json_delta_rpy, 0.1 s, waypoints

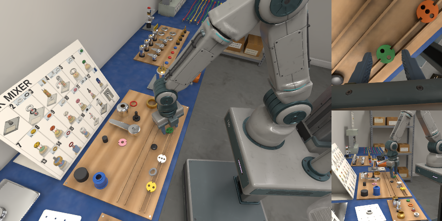R 434 -17 29, -16 -10 -98, -83 -52 19, 48. Camera 499 431 641, -6 -66 -75, -100 -1 9

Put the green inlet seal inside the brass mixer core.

{"arm": {"position": {"x": -0.1, "y": -0.8, "z": -10.6}, "rotation": {"roll": 0.3, "pitch": -0.1, "yaw": -0.8}}}
